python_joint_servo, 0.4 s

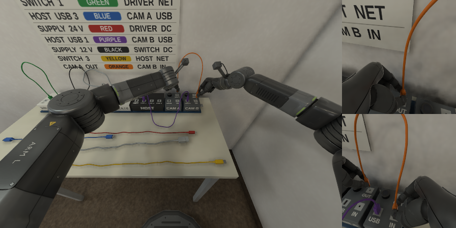R joints 98 42 -87 77 87 -42 51, 691 -151 105, 4 58 -82, 100 -6 1, 0, tips 15 36 124, 16 58 126, 6 45 66, -10 42 58, -21 41 53. L joints 100 7 -92 61 48 -59 112, 744 -33 101, 34 -47 -81, -83 -55 -3, 0, tips 15 -36 124, 16 -56 125, 7 -46 62, -10 -43 56, -22 -42 51. Torso joints 180. Base. Head 0 35. Camera 167 -1 464, 71 0 -70, 0 -100 0
right.servo_j([1.713, 0.727, -1.512, 1.339, 1.519, -0.737, 0.889])
right.gripper.move(0.000)
right.move_thumb(0.015, 0.036, 0.124)
right.move_index(0.016, 0.058, 0.126)
right.move_middle(0.006, 0.045, 0.066)
right.move_ring(-0.010, 0.042, 0.058)
right.move_little(-0.021, 0.041, 0.053)
left.servo_j([1.752, 0.125, -1.600, 1.060, 0.833, -1.038, 1.951])
left.gripper.move(0.000)
left.move_thumb(0.015, -0.036, 0.124)
left.move_index(0.016, -0.056, 0.125)
left.move_middle(0.007, -0.046, 0.062)
left.move_ring(-0.010, -0.043, 0.056)
left.move_little(-0.022, -0.042, 0.051)
torso.move(0.180)
base.move(0.000, 0.000, 0.000)
head.move(0.002, 0.611)

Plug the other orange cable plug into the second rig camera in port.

right.servo_j([1.715, 0.727, -1.513, 1.345, 1.514, -0.738, 0.897])
right.move_thumb(0.016, 0.044, 0.122)
right.move_index(0.017, 0.050, 0.124)
right.move_middle(0.006, 0.045, 0.065)
right.move_ring(-0.010, 0.042, 0.057)
left.servo_j([1.755, 0.131, -1.598, 1.064, 0.835, -1.039, 1.947])
left.move_thumb(0.017, -0.048, 0.120)
left.move_index(0.018, -0.044, 0.120)
left.move_middle(0.007, -0.045, 0.062)
left.move_ring(-0.011, -0.042, 0.056)
